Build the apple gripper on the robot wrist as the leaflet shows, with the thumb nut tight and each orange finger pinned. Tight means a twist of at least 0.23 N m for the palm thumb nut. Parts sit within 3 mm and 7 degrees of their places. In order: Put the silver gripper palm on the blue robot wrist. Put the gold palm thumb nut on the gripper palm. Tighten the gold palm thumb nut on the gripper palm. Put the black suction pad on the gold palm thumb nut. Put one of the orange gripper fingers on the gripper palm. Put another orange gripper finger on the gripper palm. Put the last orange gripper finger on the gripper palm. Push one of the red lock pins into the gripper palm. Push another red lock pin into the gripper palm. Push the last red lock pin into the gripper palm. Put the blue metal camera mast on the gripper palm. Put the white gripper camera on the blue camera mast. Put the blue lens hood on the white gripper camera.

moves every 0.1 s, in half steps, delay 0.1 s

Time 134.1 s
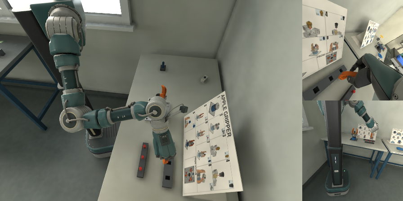C553 R512670313499600499540500409005t515531625i516557626m507545563r490543556l478542551e419641335

R485464556501442501500
R486468555503442500500
R488472556503442500500
R486476560500442500500
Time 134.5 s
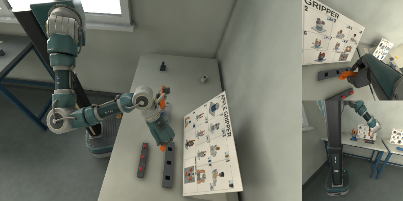C553 R510663324499600499572500430005t516531625i516557626m507545563r490543556l478542551e413640333

R485476562500442500500
R484478563501442501500
R487484563501442501500
R488492564500442500500e485484490
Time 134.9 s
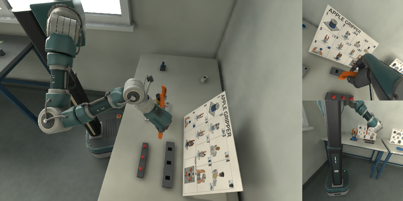C553 R506658339499600499596501473005t516531625i516557626m507545563r490543556l478542551e406637331

R485494567500442500500
R483496570501442501500
R483498570501442501500
R483498570501442501500
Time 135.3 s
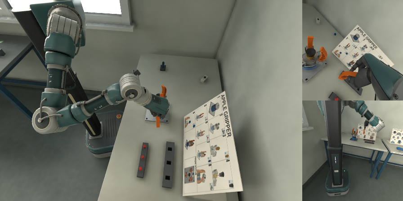C553 R503657353499600498599501517005t516531625i516557626m507545563r490543556l478542551e405634329

R483500570501442501500
R484500569501442501500
R486500570501442501500
R486500570501442501500
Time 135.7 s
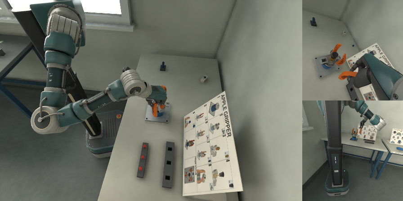C553 R500657368499600498582502557005t516531625i516557626m507545563r490543556l478542551e409629327

R485498567500442500500
R487496566500444500500
R487498566501444501500
R487500566501444501500
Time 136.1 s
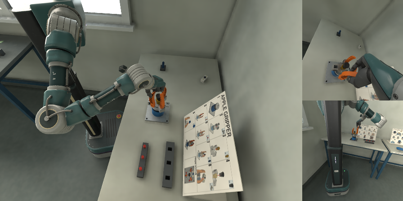C553 R497656383500600497550502586005t516531625i516557626m507545563r490543556l478542551e419623323

R486508557501452501500
R488514543501464501500
R493518523500482500500
R496516507501494499500
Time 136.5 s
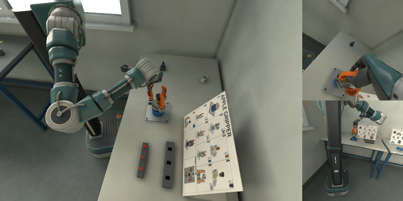C553 R495659393500600498520502598005t516531625i516557626m507545563r490543556l478542551e428619323

R496510502
hold
hold
hold
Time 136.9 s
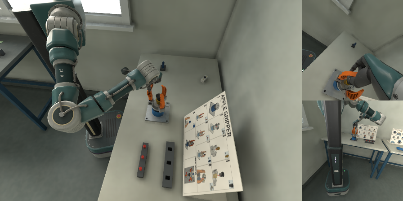C553 R495661393500600499519501598005t516531625i516557626m507545563r490543556l478542551e427620323

R499500501499500501500
R500504500496500502500
R501508501
R500510503497500500500
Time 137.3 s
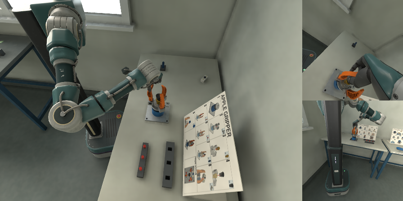C553 R495661393500600497519503598005t516531625i516557626m507545563r490543556l478542551e428620324

R497510503
R496510502
R496510502
R496510502
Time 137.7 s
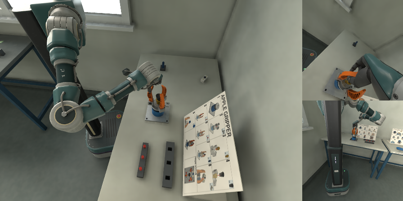C553 R495664393499600496519504598005t516531625i516557625m507545563r490543556l478542551e428621324

R497510503
R499510501
R499510501
R496510502
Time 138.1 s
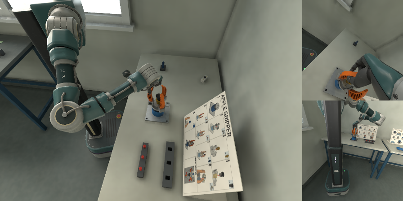C553 R495667393499600496519504598005t516531625i516557625m507545563r490543556l478542551e428622324

R496510502
R497506503
hold
R499498501
